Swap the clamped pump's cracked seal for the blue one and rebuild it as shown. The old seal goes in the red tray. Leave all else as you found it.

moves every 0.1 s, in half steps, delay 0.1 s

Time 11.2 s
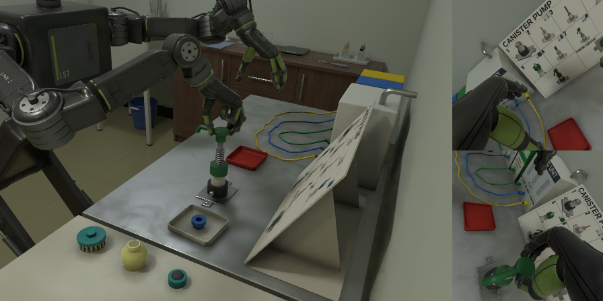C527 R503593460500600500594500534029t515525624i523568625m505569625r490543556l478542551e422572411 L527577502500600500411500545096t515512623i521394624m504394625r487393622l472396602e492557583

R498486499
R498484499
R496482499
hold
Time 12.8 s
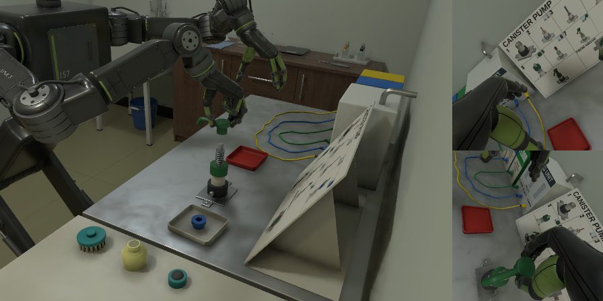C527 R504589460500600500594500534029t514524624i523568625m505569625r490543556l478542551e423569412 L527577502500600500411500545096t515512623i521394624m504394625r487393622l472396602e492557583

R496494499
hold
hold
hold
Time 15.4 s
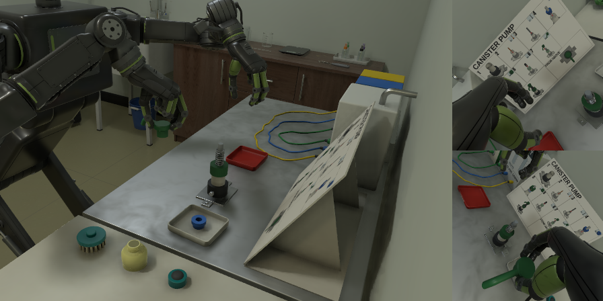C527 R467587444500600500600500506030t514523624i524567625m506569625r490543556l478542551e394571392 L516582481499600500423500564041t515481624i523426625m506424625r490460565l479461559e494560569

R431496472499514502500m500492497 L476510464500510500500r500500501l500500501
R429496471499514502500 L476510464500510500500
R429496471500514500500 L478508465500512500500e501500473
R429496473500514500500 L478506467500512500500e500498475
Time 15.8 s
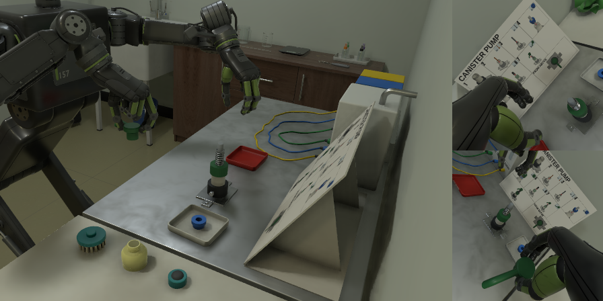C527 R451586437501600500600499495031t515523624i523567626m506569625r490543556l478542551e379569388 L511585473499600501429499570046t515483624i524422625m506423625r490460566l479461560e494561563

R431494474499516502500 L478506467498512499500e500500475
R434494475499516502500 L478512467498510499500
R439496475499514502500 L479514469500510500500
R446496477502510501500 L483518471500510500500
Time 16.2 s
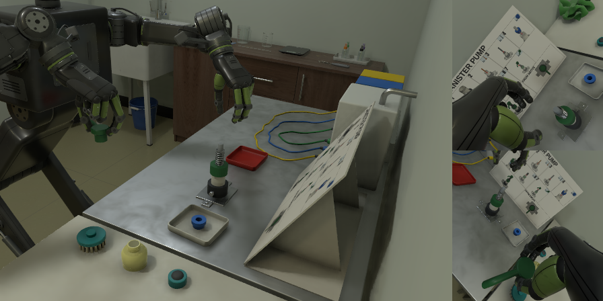C527 R436586431500600500599500483031t515523624i523567626m506569625r490543556l478542551e361566386 L506588465499600501435499576046t515484624i524422625m506423625r490460566l479461560e494562557

R460496480502508501500 L484524473498508499500
R477496486 L486530480498506499500
R491496495499502502500 L491532489
R499498502 L496528494
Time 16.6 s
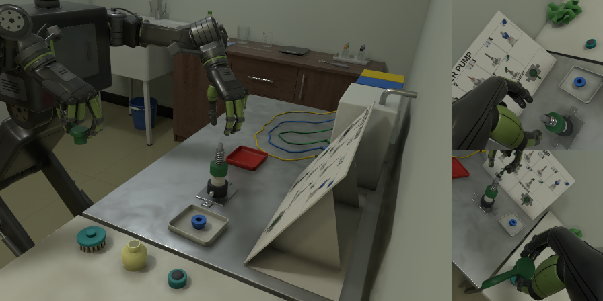C527 R430585428500600500598500479031t515523624i523567626m506569625r490543556l478542551e351563387 L504594460500600500439499579046t515484624i524422625m506423625r490460566l479461560e493565554

L497522497
L498514499
hold
Rt503518496
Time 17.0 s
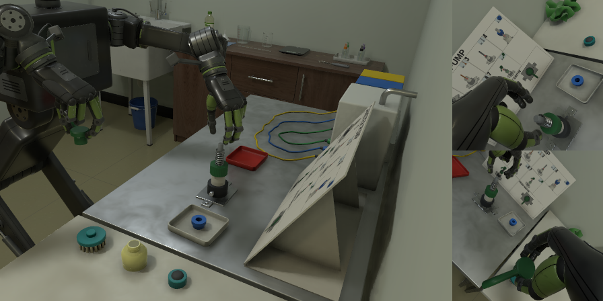C527 R431585428499600500598501479031t515523624i523567626m506569625r490543556l478542551e352563387 L503598459500600500438500579046t515484624i524422625m506423625r490460566l479461560e493567554

hold
L499498502
hold
hold
L499496504
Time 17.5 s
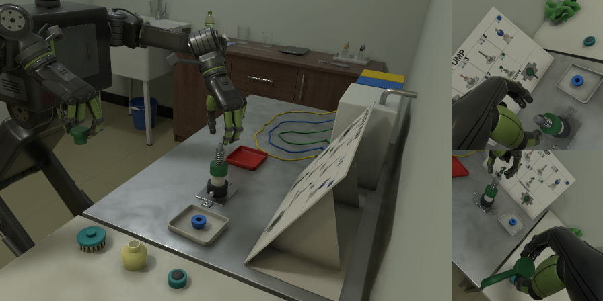C527 R431585428499600500598501479031t516523625i523567626m506569624r490543556l478542551e352563387 L503598459500600500438500579046t515484624i524422625m506423625r490460566l479461560e493567554

hold
L499496504
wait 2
L499504504t500494500i500505500m501505500
L499510504
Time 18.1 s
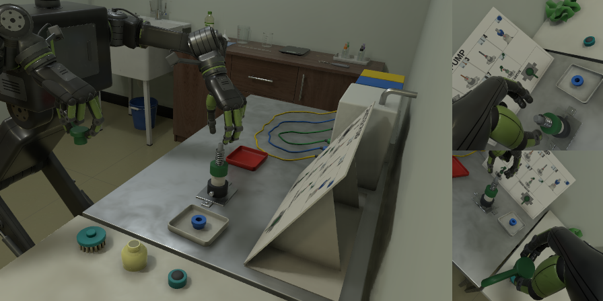C527 R431585428499600500598501479031t516523625i523567626m506569624r490543556l478542551e352563387 L503598460500600500438500579044t515483625i524424625m506424625r490460566l479461560e493568554

L499518504i500505500
L499524502t500497500i500501500
L499528502t501492499i500504500m499504499r500500498l500500498
L499528502t500500499i500501500m500501500r500499500l501500500
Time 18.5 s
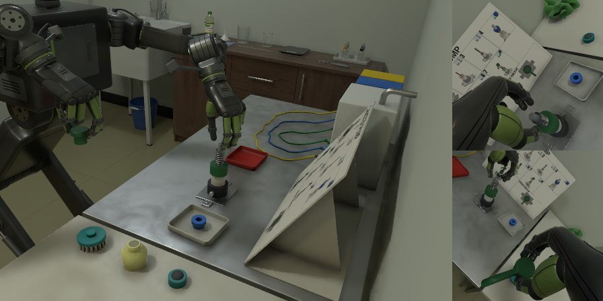C527 R431585428499600500598501479031t516523625i523567626m506569624r490543556l478542551e352563387 L503603460500600500438500579032t515476624i524428625m507429625r490460566l478461559e493570554

L499528502t500502500r500500501
Rt501518495m500493498 L499524502r500500501l500500501
L501520503m500499500
L499516502
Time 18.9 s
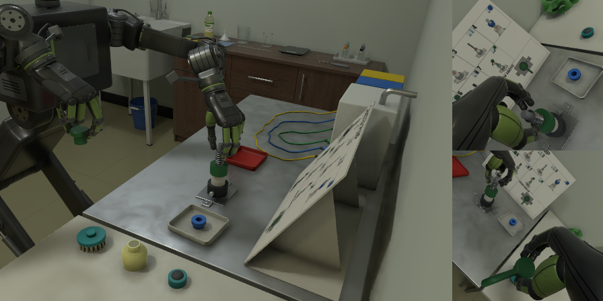C527 R431585428499600500598501479031t516523624i523568626m506569625r490543556l478542551e352563387 L503609459499600500438500579034t515478624i524429625m507429625r490460566l479461560e492574555

hold
hold
hold
Lt500495500i500505500m500505500
hold
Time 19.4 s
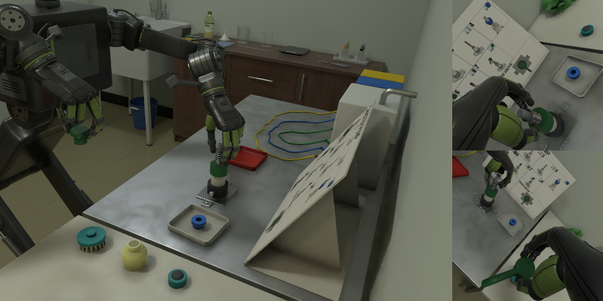C527 R431585428499600500598501479031t516523624i523568626m506569625r490543556l478542551e352563387 L503610459500600500438500579032t515477624i524430625m507430625r490460566l478461560e492574555

Lt500495500i500505500m500505500
Lt500496500i500505500m500505500
Lt500496500i500505500m500505500
Lt500496500i500505500m500505500
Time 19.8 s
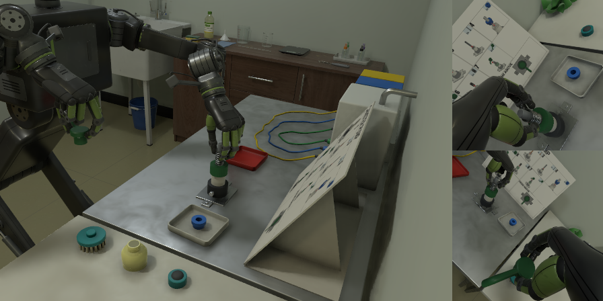C527 R431585428499600500598501479031t516523624i523568626m506569625r490543556l478542551e352563387 L503610459500600500438500579019t515471624i524437625m507437625r490460566l478461560e492574555

Lt500496500i500505500m500505500
Lt500501500i500505500m500500499
Lt500497499i500501499m500502499
Lt500492498i499502499m499503499r500500498l501500499
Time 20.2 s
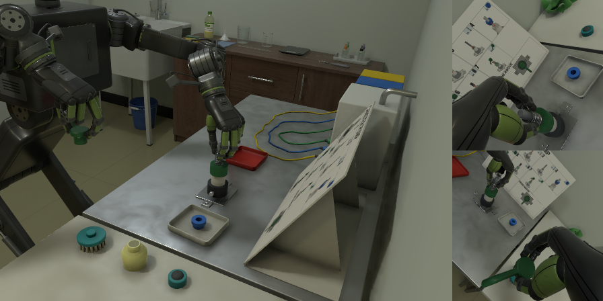C527 R431585428499600500598501479031t516523624i523568626m506569625r490543556l478542551e352563387 L503610459500600500438500579017t515471625i524441626m507438625r490460566l478461560e492574555

Lt501489497m499504499r500500497l501500497
Li499503499r500500497
Rt500518496i499490497 Lt500492498i499504499m500505498r500500497l501500497
Li499505498r500500497
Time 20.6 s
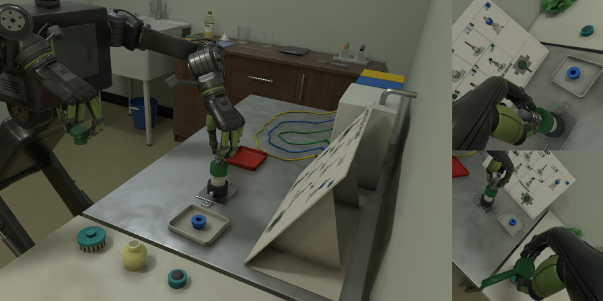C527 R431585428499600500598501479031t515523624i524568626m506569625r490543556l478542551e352563387 L503610459500600500438500579015t516468624i524439626m506438626r490460563l479461556e492574555

Lr500500497l500500498
Lt500492498r500500497l500500498
Lt500491498l500500498
L499496504r500499497l500499498
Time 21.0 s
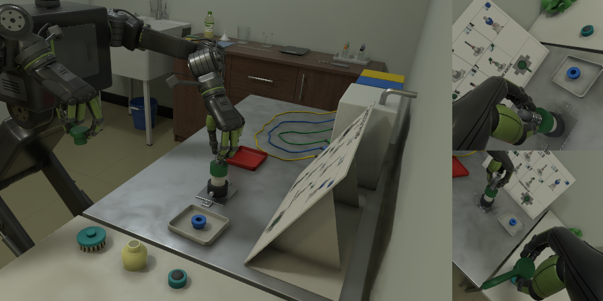C527 R431585428499600500598501479031t514523624i524567625m506569625r490543556l478542551e352563387 L503610459500600500438500579015t516469624i523440625m506439625r490460559l479461554e492574555

L501490504l500499498
L501480504
Rt503518496 L499470504r499499499l500499499
L497466501e504476495
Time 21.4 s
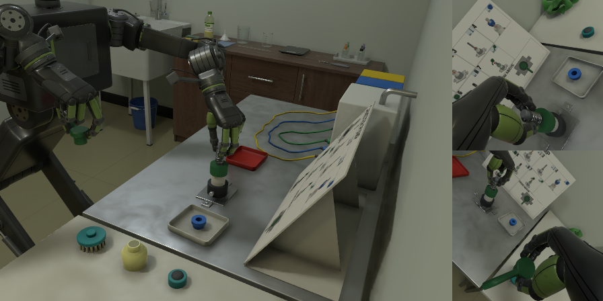C527 R431585428499600500598501479031t514523624i524567625m506569625r490543556l478542551e352563387 L504607460500600500438500579015t516469624i523440625m506439625r490459557l479459552e492573555

L497466501
L499464502r500499499l500499499
L499464502
L501462503
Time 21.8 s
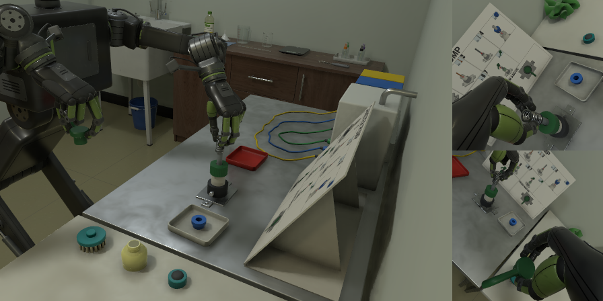C527 R431585428499600500598501479031t515523624i524567625m506569625r490543556l478542551e352563387 L504598459500600500438500579015t516469624i523440625m506439625r490458556l478458551e493568554

L499462502
L499464504
L497468508
L490480522
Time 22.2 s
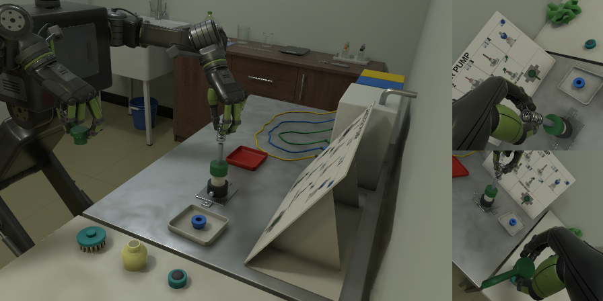C527 R431585428499600500598501479031t515523624i524567625m506569625r490543556l478542551e352563387 L503592460500600500438500579015t516469624i523440625m506439625r490458556l478458551e493564553

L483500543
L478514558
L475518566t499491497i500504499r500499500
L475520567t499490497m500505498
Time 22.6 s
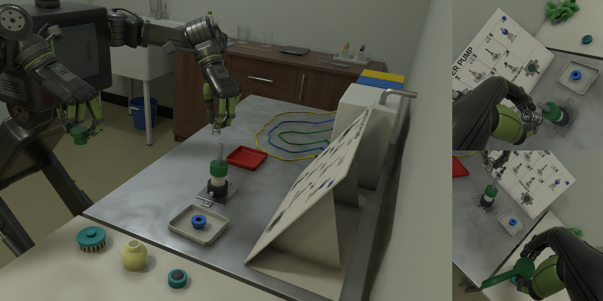C527 R431585428499600500598501479031t515523624i524567625m506569625r490543556l478542551e352563387 L499594471500600500438500579015t515469624i524440625m506439625r490458556l478458551e494567564

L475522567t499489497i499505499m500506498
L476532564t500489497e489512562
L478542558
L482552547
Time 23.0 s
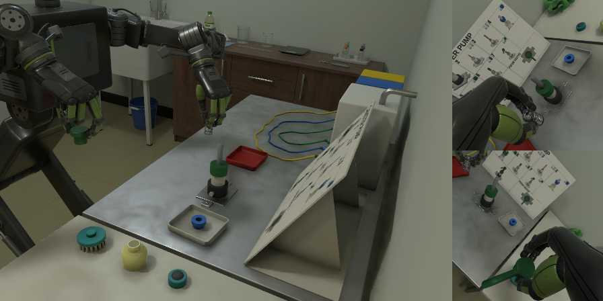C527 R431585428499600500598501479031t515523624i524567625m506569625r490543556l478542551e352563387 L494601485500600500438500579004t515462623i523443625m506443624r490457556l478458551e492570578

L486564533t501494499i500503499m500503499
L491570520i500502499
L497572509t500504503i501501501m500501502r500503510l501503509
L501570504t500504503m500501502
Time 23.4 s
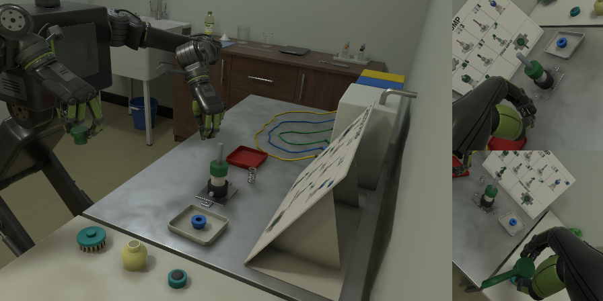C527 R431585428499600500598501479031t515523624i524567625m506569625r490543556l478542551e352563387 L493619489499600500438500579000t515459623i523446625m506445625r490460561l479460555e488578585

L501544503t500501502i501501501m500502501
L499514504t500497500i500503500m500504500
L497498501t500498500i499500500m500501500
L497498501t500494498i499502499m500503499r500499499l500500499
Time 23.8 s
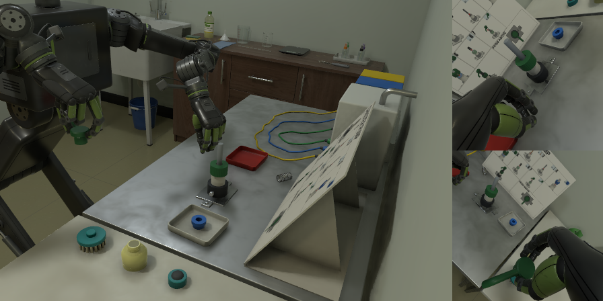C527 R431585428499600500598501479031t515523624i524567625m506569625r490543556l478542551e352563387 L493623490500600500438500579000t515459624i524447625m506448625r490460566l479461560e487581585

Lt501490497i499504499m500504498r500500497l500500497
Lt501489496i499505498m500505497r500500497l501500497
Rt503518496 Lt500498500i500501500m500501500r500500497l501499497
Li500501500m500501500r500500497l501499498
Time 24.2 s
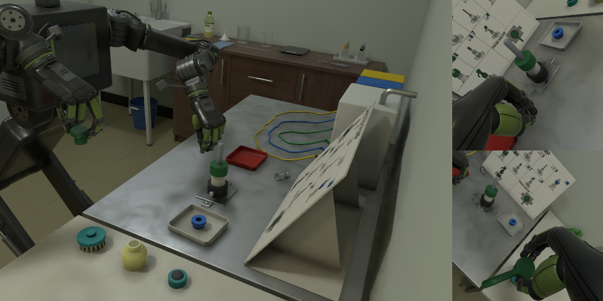C527 R431585428499600500598501479031t515523624i524567625m506569625r490543556l478542551e352563387 L493623490499600500438500579000t515457624i523448625m506449625r490460563l479461556e487581585

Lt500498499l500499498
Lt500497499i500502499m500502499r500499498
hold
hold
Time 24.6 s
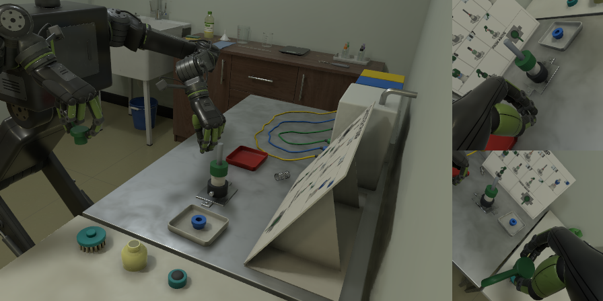C527 R431585428499600500598501479031t516523624i524567625m506569625r490543556l478542551e352563387 L493623490500600500438500579000t515457624i524448625m506449625r490459560l479460554e487581585

hold
L499484502500506500500t500499499i499500500m500500499r500500501
L499470502500514500500t500510501i501490502m500489501r500500502l500500502
L497456501500522500500t500526501i501480502m501480501r500501505l501502503
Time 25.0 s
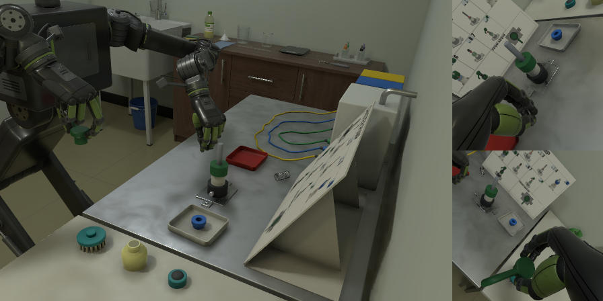C527 R431585428499600500598501479031t516523624i524567625m506569625r490543556l478542551e352563387 L493619490499600500444500583005t515462624i524442626m507443625r490459562l479460556e488579586

L497448503500528500500t500532500i501475500m500471500l501502503
L499440502498532499500i499479499m500477499l500501503
L501438498500534500500t500512499i499486499r500500502
L501442492500534500500
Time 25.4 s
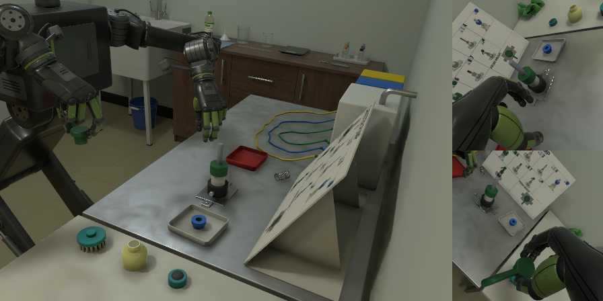C527 R431585428499600500598501479031t516523624i524567625m506569625r490543556l478542551e352563387 L493607489500600500463500593057t515490624i524418626m507417625r490460565l479461559e489573587

L502450488500536500500
L505458485500536500500
L507464481500534500500
L508472477500534500500
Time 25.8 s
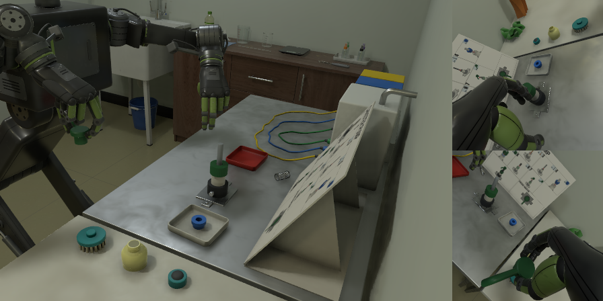C527 R431585428499600500598501479031t516523624i524567625m506569625r490543556l478542551e352563387 L494598486500600500489500599060t515491624i524416626m507416625r490460566l479461559e491569583

L508478475498536499500
L510484472498536499500
L513486469500534500500
L514488467500534500500e509488450
